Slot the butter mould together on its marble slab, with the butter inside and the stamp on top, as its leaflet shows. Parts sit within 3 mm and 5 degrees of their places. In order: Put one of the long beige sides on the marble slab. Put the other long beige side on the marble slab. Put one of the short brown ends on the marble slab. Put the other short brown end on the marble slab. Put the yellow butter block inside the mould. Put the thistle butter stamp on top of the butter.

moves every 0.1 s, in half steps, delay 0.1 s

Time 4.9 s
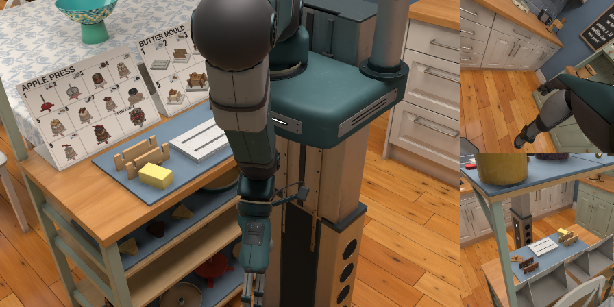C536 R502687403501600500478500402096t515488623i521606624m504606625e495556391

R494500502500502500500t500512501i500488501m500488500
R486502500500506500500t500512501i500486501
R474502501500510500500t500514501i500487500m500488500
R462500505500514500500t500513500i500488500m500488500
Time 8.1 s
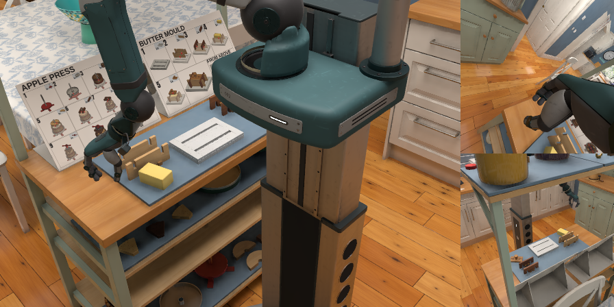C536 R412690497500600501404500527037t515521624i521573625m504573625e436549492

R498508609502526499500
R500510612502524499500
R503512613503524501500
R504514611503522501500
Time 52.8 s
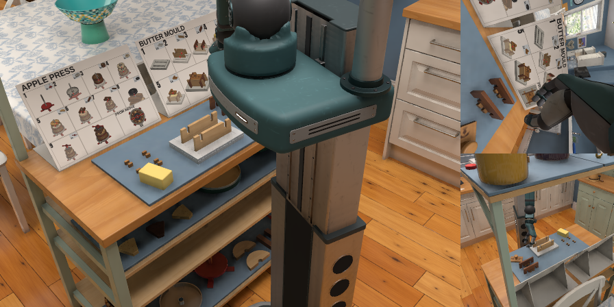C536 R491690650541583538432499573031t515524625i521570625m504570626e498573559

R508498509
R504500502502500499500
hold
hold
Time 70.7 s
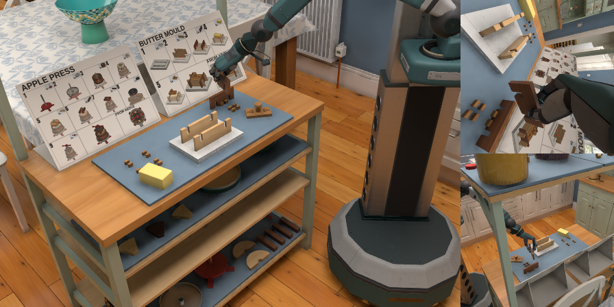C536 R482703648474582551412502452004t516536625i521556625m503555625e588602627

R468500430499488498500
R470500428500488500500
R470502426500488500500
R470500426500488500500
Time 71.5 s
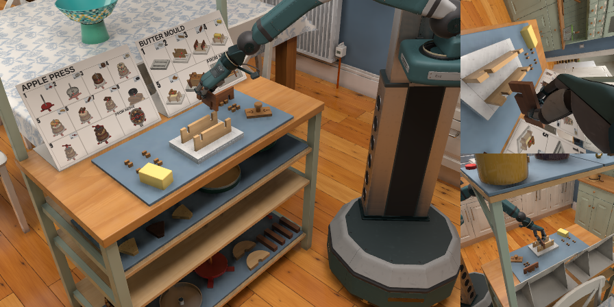C536 R469704618467582547421504438004t515536625i521556625m503555625e583610615

R475502432499490498500
R475502437500490500500
R478504440500492500500
R478504444500492500500
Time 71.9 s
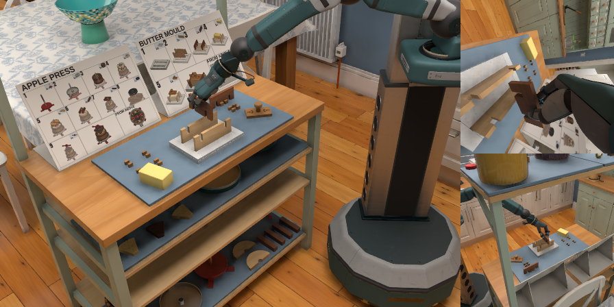C536 R464704605465582544426505433004t515536625i521556625m503555625e580616609

R480504450500494500500
R483506458500494500500
R487508463
R488512472500496500500
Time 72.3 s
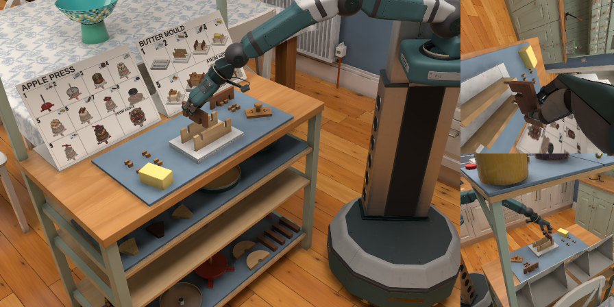C536 R460705595463583543429505430004t515536625i521556625m503555625e578623605

R491514480
R494510487
R498508494
hold
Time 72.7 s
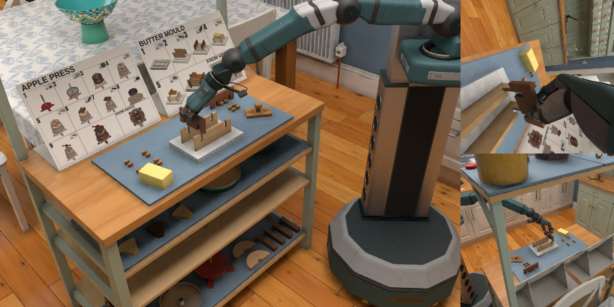C536 R458708591463583542430505428004t515536625i521556625m503555625e577628603

hold
hold
R500500500 B504500497
B514500490
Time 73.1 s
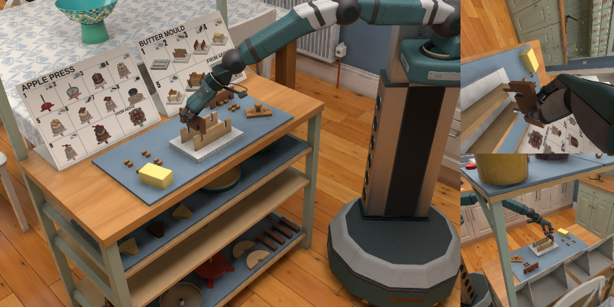C536 R458708591463583542430505429004t515536625i521556625m503555625e577629603

B524500487
B525500493
B515501503
Rt498515495
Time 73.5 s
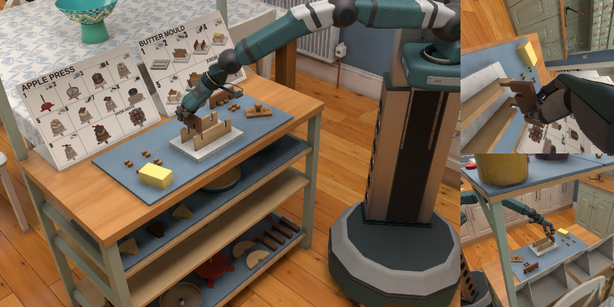C536 R455708593465583544426505432004t515536625i521556625m503555625e575629600

hold
hold
hold
hold
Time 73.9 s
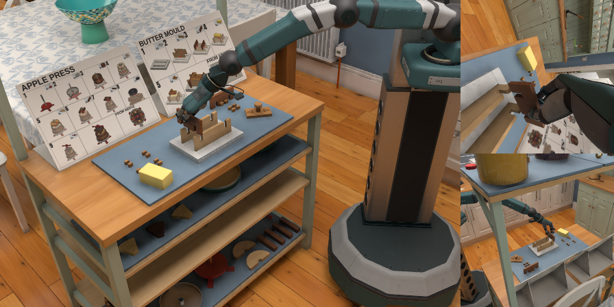C536 R456708590464583544428505431004t515536625i521556625m503555625e575629597

hold
hold
hold
hold
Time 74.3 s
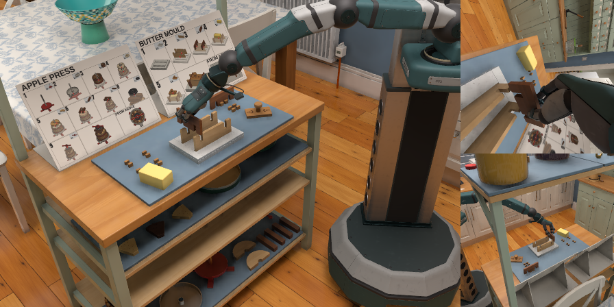C536 R456708591465583544427505432004t515536625i521556625m503555625e575629598

B500500500
R503500501
R504502499502498499500
R504504499503498498500
R506504498503498498500
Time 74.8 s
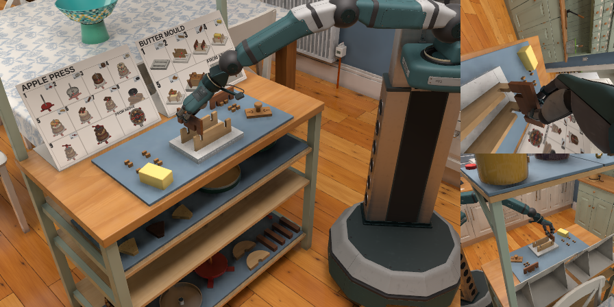C536 R456709591465583544428506431004t515536625i521556625m503555625e575629598

R508504497503498498500
R508504497503498498500
R507504500503498498500
hold
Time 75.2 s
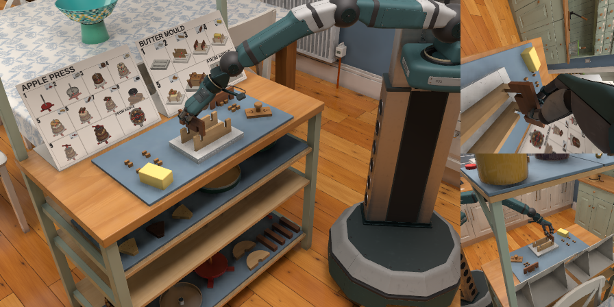C536 R458710591465582545429508430004t515536625i521556625m503555625e575628597

R503502501
hold
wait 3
R502500499
R502504499
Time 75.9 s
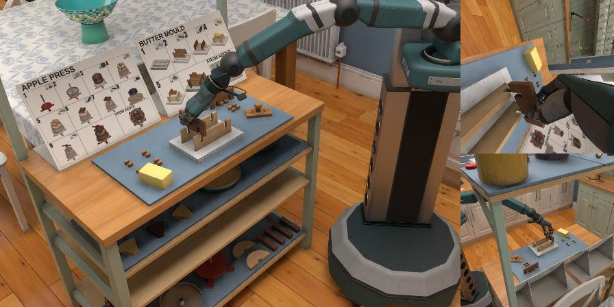C536 R458710591465582545430509429004t515536625i521556625m503555625e575628597

R500506500
R500508500
R500510500
R502512499
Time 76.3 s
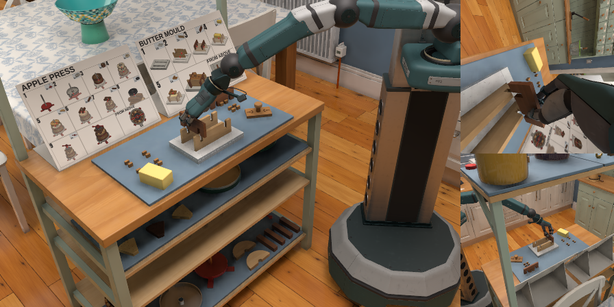C536 R458712591465582545430509429004t515536625i521556625m503555625e575628597

R502512499
R500510500
R500510500500500500500
R500510500
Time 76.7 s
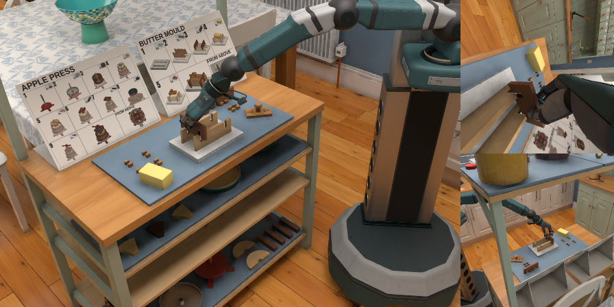C536 R458714591465582545430509429004t515536625i521556625m503555625e575630597

R502510499
R502508499
R500508500
hold
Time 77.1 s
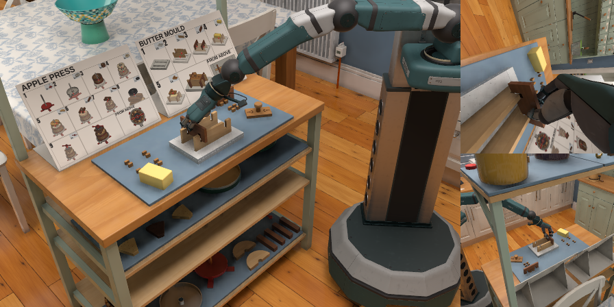C536 R459716591465582545430509429004t515536625i521556625m503555625e575631597

R500502500
R500500500
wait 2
R500500500
R500502500
R500504500
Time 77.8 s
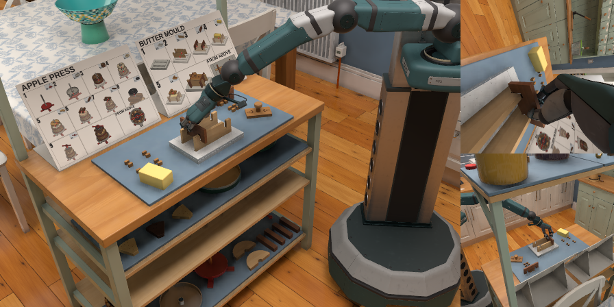C536 R458717591465582545430509429004t515536625i521556625m503555625e574632597

R500506500
R500506500
R500506500
R500504500
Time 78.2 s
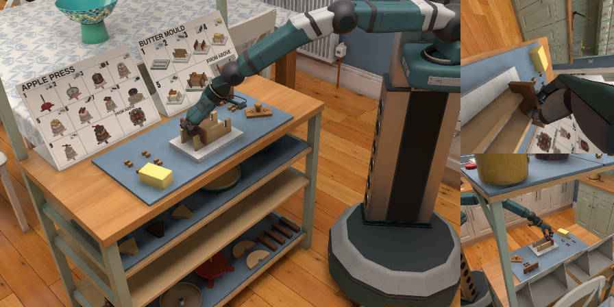C536 R458718591465582545430509429004t515536625i521556625m503555625e574633597

R500502500
R500502500
hold
hold
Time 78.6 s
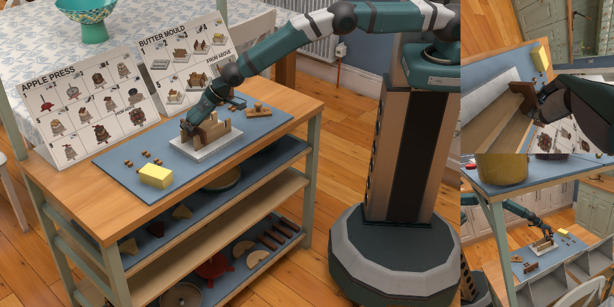C536 R458719591465582545430509429004t515536625i521556625m503555625e574634597

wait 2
R500500500
R500504500
R500506500
R502508499
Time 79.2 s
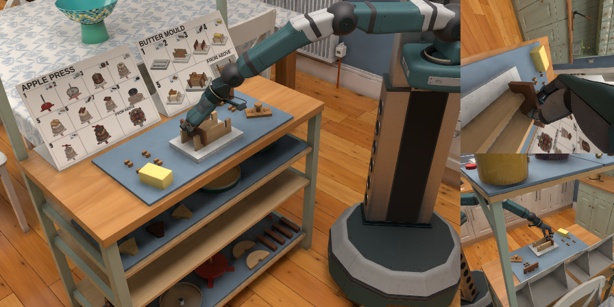C536 R458719591465582545430509429004t515536625i521556625m503555625e574635597

R502508499
R500510500
R500510500
R500510500
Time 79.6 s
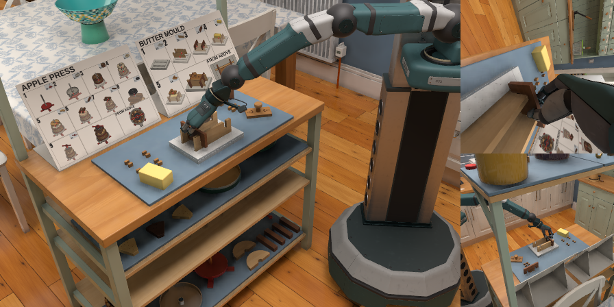C536 R458721591465582545430509429005t514536625i521556625m503555625e574636597

R502510499
R502508499
R500506500
R500504500t500516494
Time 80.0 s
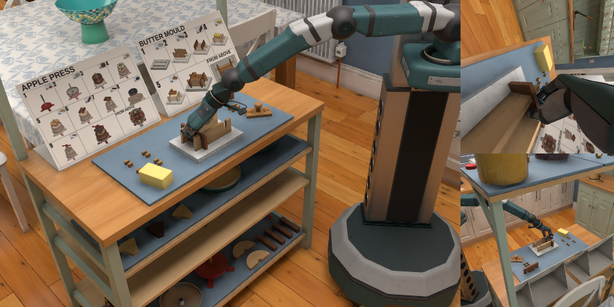C536 R458723591465582545430509429005t514535625i521556625m503555625e574638597

R500502500
R500502500
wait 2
Rt500508498i500495499m501496499
R500500500t501500500i500500501m500499500
Rt500498500i500502500m500502500
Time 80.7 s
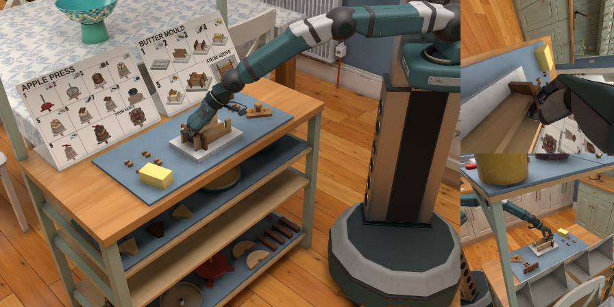C536 R458724591465582545430509429005t515535625i521556625m503555625e574638597

Rt500496499i500504499m499504499
Rt500491499i500511499m500511499
Rt500491500i500512500m500513500
Rt500494500i500508501m501509501
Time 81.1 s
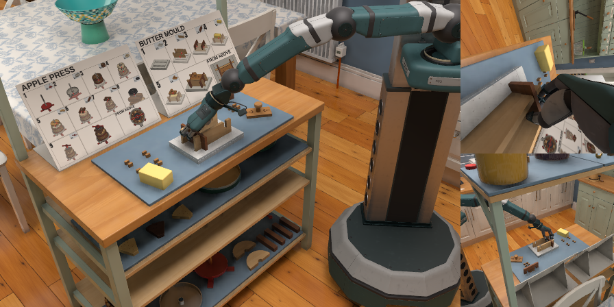C536 R458724591465582545430509429020t515528624i521564625m503563624e574638597

Rm501504501
hold
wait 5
R500496500
R500492500
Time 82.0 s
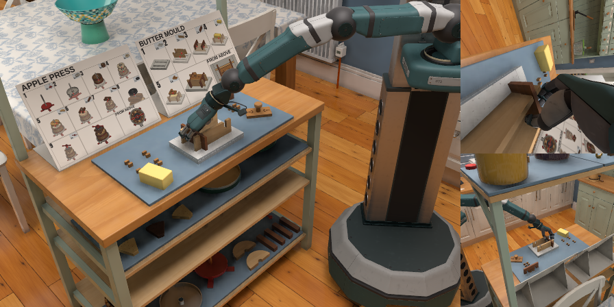C536 R458724591465582545430509429029t515524624i521569626m504569625e574638597

R502484499
R503476501
R503470501
R501466502
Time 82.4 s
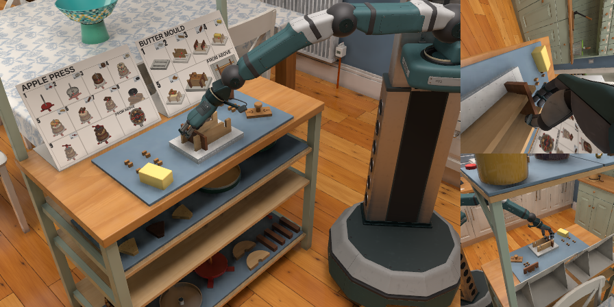C536 R458720591465582545430509429029t515524624i521569626m504569625e574635597

R503464501
R504462499
R504464499
R504468499
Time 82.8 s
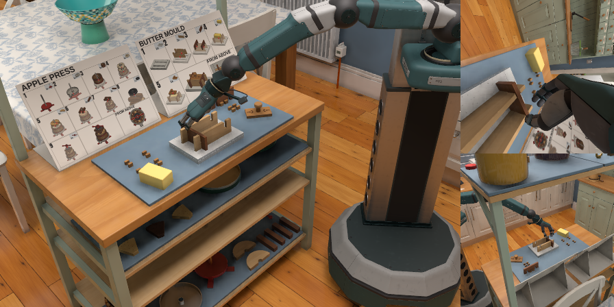C536 R459712591465582545430509429029t515524624i521569626m504569625e575629597

R502472499
R502480499
R502488499
hold
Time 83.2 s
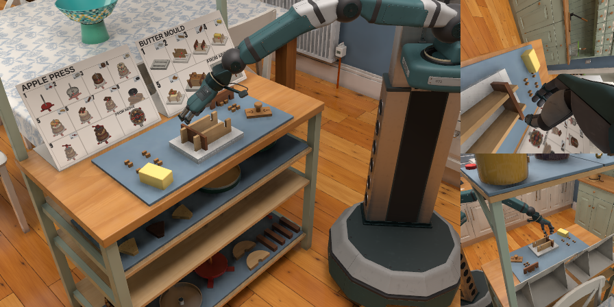C536 R459707590465582545430509429029t515524624i521569626m504569625e576624597

R501500502
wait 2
R501500504
R501500512500502500500
R503500525500504500500
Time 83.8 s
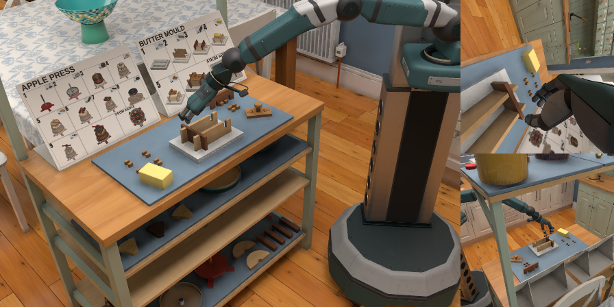C536 R460707591465582545430509429029t515524624i521569626m504569625e576624597

R505498538498506501500
R505498550498508501500
R508498558498510501500
R510498566497512502500
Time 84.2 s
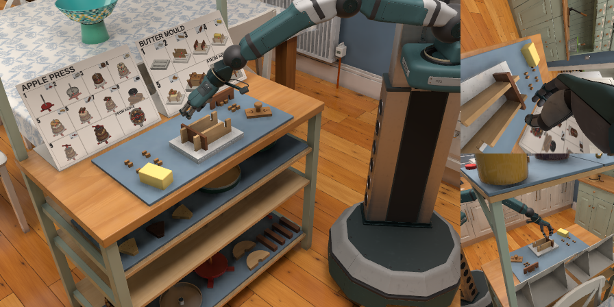C536 R461707598467582546427508432029t515524624i521569626m504569625e577622600

R514500573498512504500
R516502576499512503500
R519502577498514501500
R518504575497514502500
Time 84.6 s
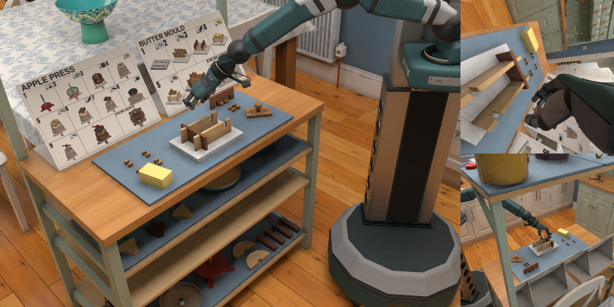C536 R463707613469582548421506439029t515524624i521569626m504569625e578618606

R521504576498514504500
R523506574499514503500
R523506574498512501500
R523508572498512501500
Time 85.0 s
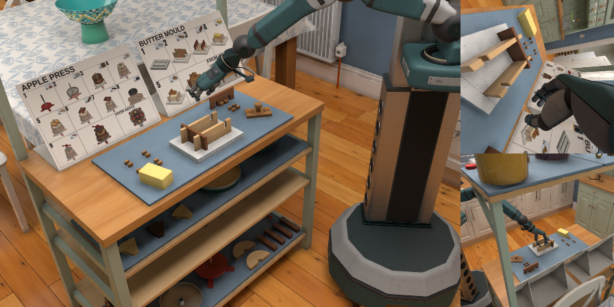C536 R468708628472583549415503447029t515524624i521569626m504569625e579615613

R523508564499512503500
R522508553499510503500
R518506543498508501500
R512504531498506501500
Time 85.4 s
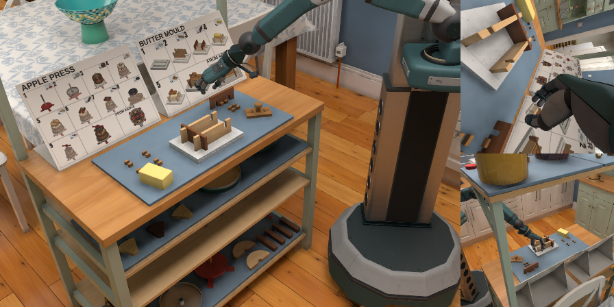C536 R472710641475583550411501455029t515524624i521569626m504569625e581613619

R506504523500504500500
R504502512
hold
hold
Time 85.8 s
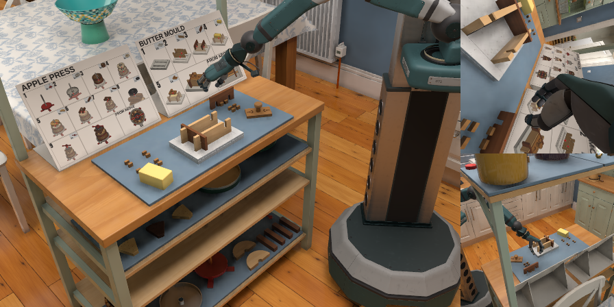C536 R474711646477583551410500457029t515524624i521569626m504569625e581613621

hold
B502500495
B506500482
R500500500 B512500466
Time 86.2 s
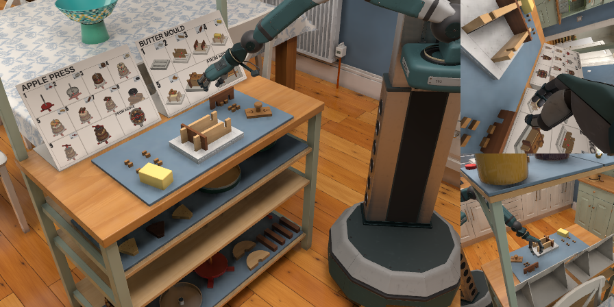C536 R474710648477583551409501458029t515524624i521569626m504569625e581613621

R500500500 B514499459
R500500500 B512500466
B506500483
R500500500 B504500494
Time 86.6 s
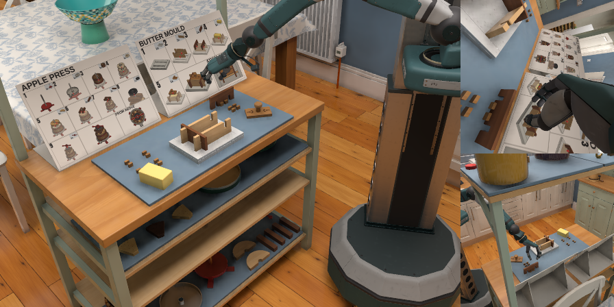C536 R477711661482583553405501468029t515524624i521569626m504569625e581613624

B507500495
B513500490
B520500485
B525500481
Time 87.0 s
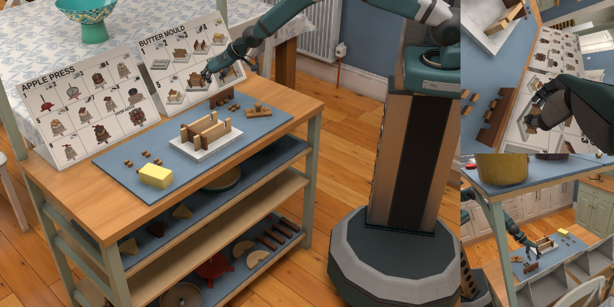C536 R477711662484583553405501470029t515524624i521569626m504569625e580613623

B531499477
B536499472
R501498502 B541499469
B546499466
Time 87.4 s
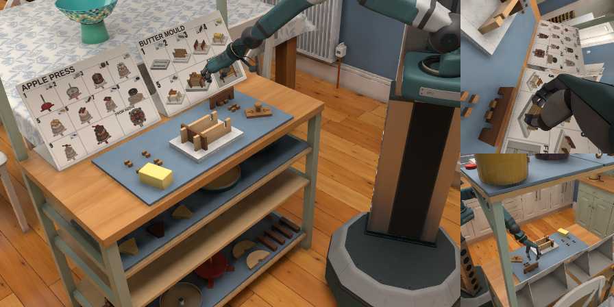C536 R477711662487583554403501477029t515524624i521569626m504569625e577613616

B550498462
B555498457
B559497455
B563497453
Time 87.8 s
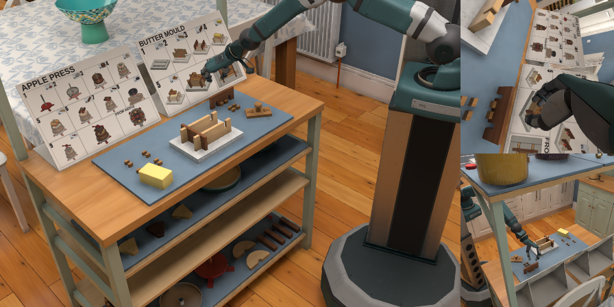C536 R478710662494583556401501488029t515524624i521569626m504569625e572613605

B565497452
B568497450
B571496447
B573496445
